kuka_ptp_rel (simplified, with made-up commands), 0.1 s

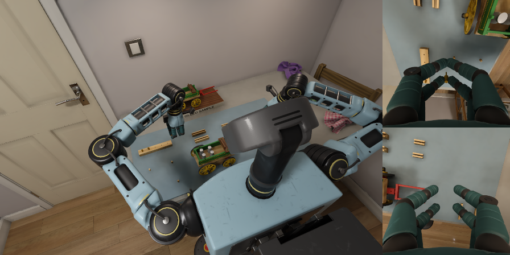R joints 147 90 -129 134 -89 86 -55, 401 -306 986, 34 6 -94, 17 -98 0, 24, tips 19 -20 131, 19 20 131, -19 20 131, -19 -20 131. L joints 102 32 -91 95 -83 100 -112, 476 123 973, 0 11 -99, -100 -9 -1, 0, tips 19 7 129, 19 -4 128, -19 -9 130, -19 10 130. Torso joints 624. Base. Camera -100 189 1629, 66 -16 -74, -33 -94 -8

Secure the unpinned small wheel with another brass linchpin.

R: PTP_REL {A1 -0.04, A2 0.03, A3 -0.04, A4 0.03, A5 -0.07, A6 -0.04, A7 0.00}
L: PTP_REL {A1 -0.01, A2 -1.73, A3 0.74, A4 2.96, A5 0.31, A6 -0.27, A7 -3.43}
